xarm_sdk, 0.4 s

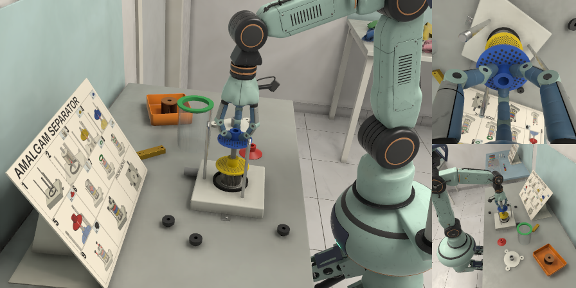R 372 53 181, 0 0 -100, 13 99 0, 20, tips 0 -18 146, 14 9 146, -17 9 146. Base. Camera 487 968 685, -6 -86 -51, -100 3 7
arm.set_servo_cartesian([372.3, 53.1, 181.1, 180.0, 0.1, 172.4])
arm.set_gripper_position(121)
arm.move_thumb(0.0, -18.0, 145.6)
arm.move_index(14.1, 8.9, 145.6)
arm.move_middle(-17.3, 9.4, 146.0)
base.move(0.0, 0.0, 0.0)

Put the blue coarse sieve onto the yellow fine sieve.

arm.set_servo_cartesian([371.8, 52.9, 152.6, 179.9, 0.1, 172.4])
arm.set_gripper_position(34)
arm.move_thumb(0.0, -1.9, 137.2)
arm.move_index(-8.2, -1.3, 132.2)
arm.move_middle(5.6, -4.5, 130.9)
base.move(0.2, -0.1, 0.0)
